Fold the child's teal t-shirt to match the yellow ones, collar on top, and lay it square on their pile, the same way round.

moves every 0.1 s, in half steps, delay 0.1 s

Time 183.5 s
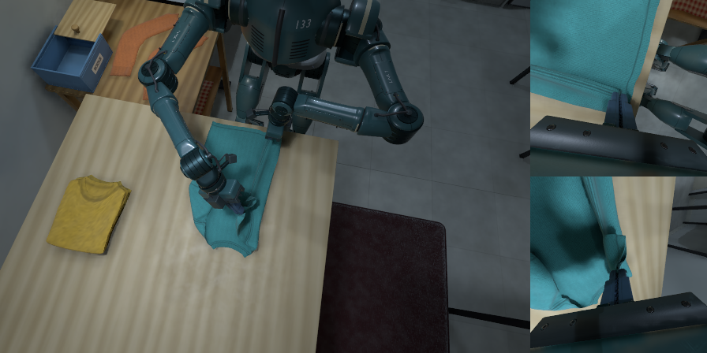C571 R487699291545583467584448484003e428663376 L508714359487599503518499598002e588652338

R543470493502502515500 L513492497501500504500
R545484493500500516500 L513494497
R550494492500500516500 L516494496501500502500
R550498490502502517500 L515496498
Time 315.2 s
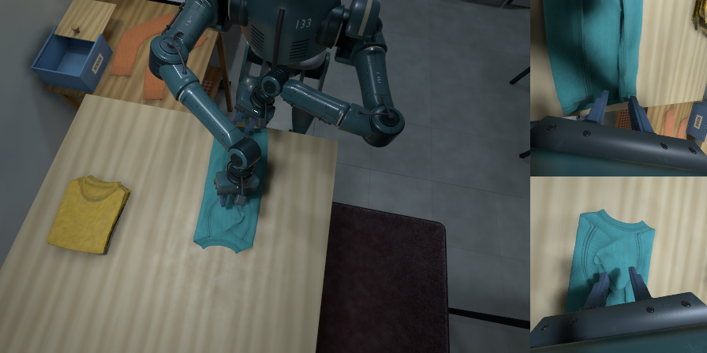C571 R476703297478591465408469477036e441639372 L483702359453587485414458529036e578653337

R461492482497486489500 L539488430492516498500
R460492479497488489500 L537490429490516497500
R460496479499488489500 L530494431491518496500
R462496478499488489500 L527496435491518496500
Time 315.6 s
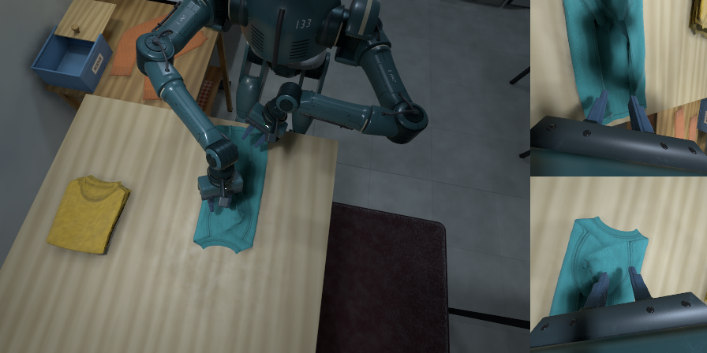C571 R468701294489592462408476468036e433640375 L492699345453587486417462541036e592652339

R466498479499486489500 L523500436491518496500
R473498478499486487500 L523502436491520496500
R475502477499486487500 L522502433491520496500
R477506475497486489500 L520500431489520495500e511496505
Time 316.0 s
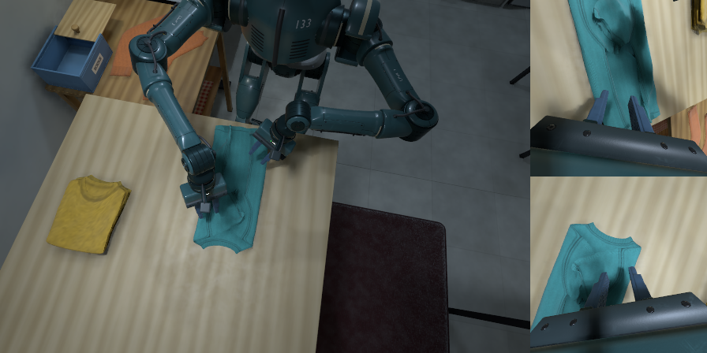C571 R461700288502592461410484458036e427645377 L498699329454588487424469556036e599653341

R479508476497486489500e496520501 L521500427489520495500
R481510478497486487500 L519500426488522497500
R483510477497486489500 L517502428490522497500
R485520479499486489500 L513506427491520496500
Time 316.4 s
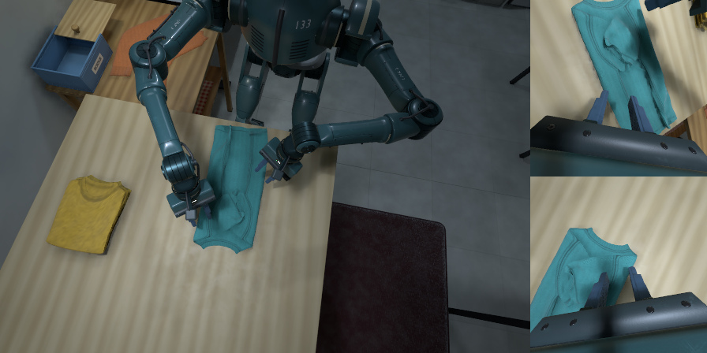C571 R457701284513591460414490451036e427648376 L501699316455588487431475568036e600651341

R487514478498488491500 L509502428489520495500
R488512482498490491500 L504500431489520495500
R490512483500492494500 L501502432489520495500
R491512485500492494500 L496504435489520495500
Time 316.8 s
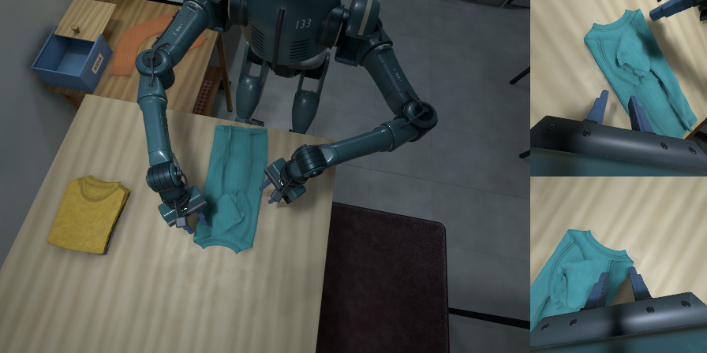C571 R454705279523589461418496443036e430653375 L504700301456589488441482579036e596653340

R495510488499494496500 L491506438490520497500
R496508493499496496500 L486508443490518497500
R497504495 L483512448490516497500
R499502498 L479516453493514496500
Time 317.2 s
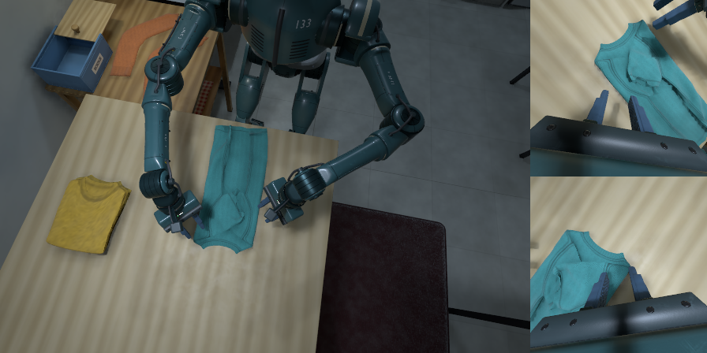C571 R452707277528588462421499439036e435656373 L502701288456589488453489588036e588654338

R499500498 L475518460493512496500
L474520464492512498500
L475518469494510498500
R502500501500498500500 L477516471494508498500
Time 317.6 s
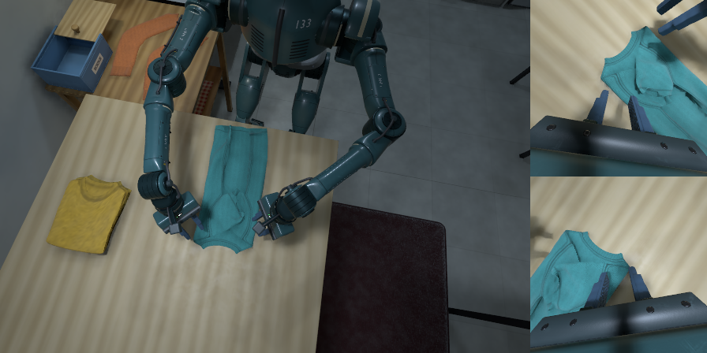C571 R452707276528588462421499439036e437656372 L497705279457590488462495592036e577656337

L477514475494508498500
L482512481496508499500
L485510486498506499500
L488508489498504499500
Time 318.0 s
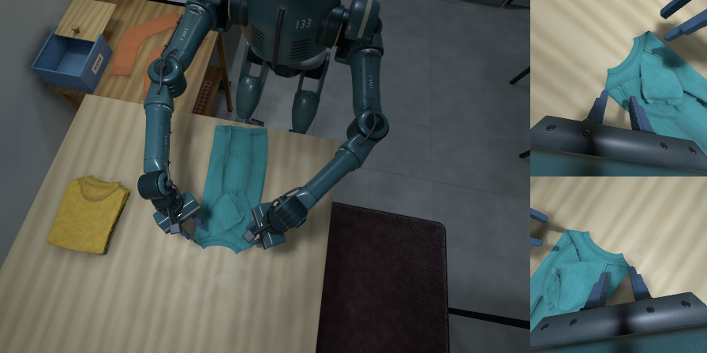C571 R452707277529588462421499438036e437657372 L493708274458590488468498595036e567658337

L492506492
L495504495498500499500
hold
hold
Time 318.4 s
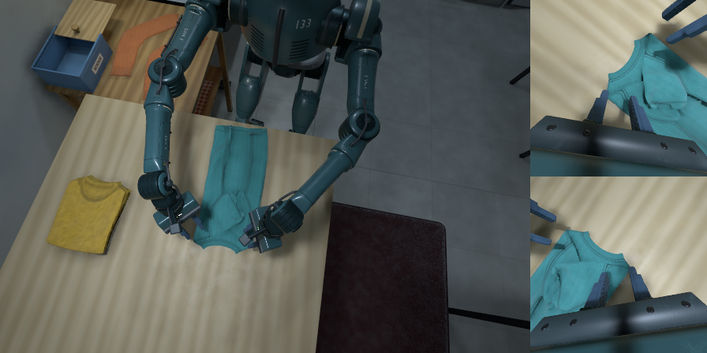C571 R452707277529588462421499438036e437657372 L491709272458590488470499595036e563658337

hold
hold
R501504498 L499502498
R501510496500502500500 L499508498
R501518496500504500500 L497516497
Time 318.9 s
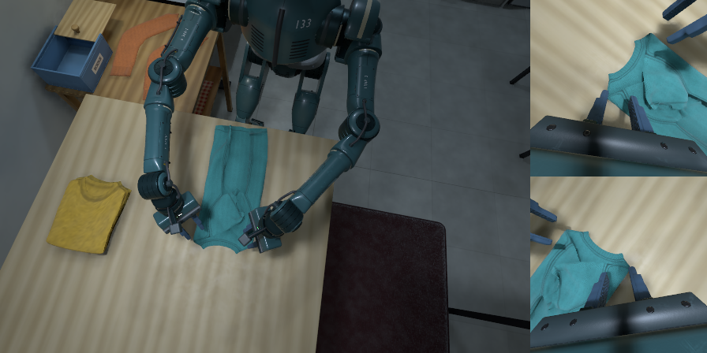C571 R452707276528588462421499438036e437657372 L491709272458590487470499595036e563658337

R499522496 L498522493500498500500
R500526494500504500500 L496524493500496500500
R502526492 L495524495
R502526492498504499500 L495526495500498500500
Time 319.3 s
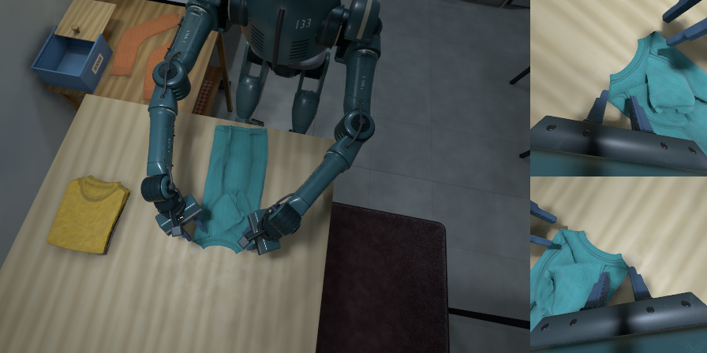C571 R452712275528588461420499441036e440659371 L490713271458590487468499595036e560660338

R500524494498504499500 L497524495500498500500
R499518496 L495518497
R501512496500502500500 L497512497
R501506498
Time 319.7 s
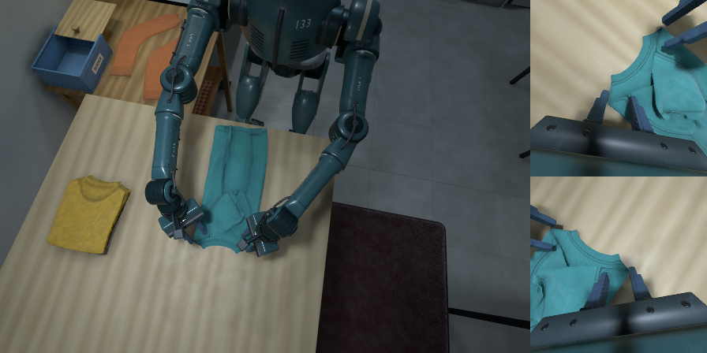C571 R452717274527588460418499442036e444662370 L489718270458590487467499595036e557663338

hold
R500500500
hold
L500500500500498500500
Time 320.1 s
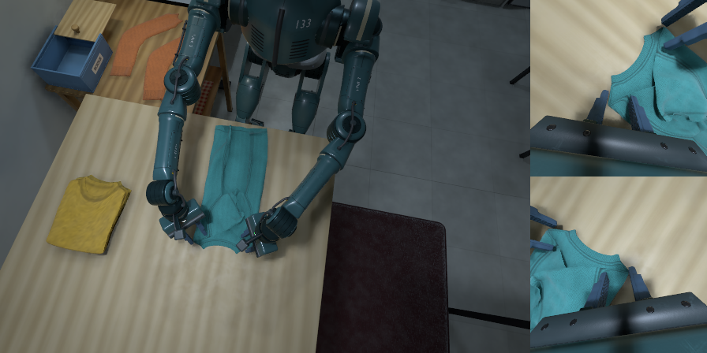C571 R453718274527588460418499443036e446662370 L489719270458590487467499595036e556663339

R500502500 L500502500
R500506500 L500506500
R500508500 L500508500
R500508500 L500508500
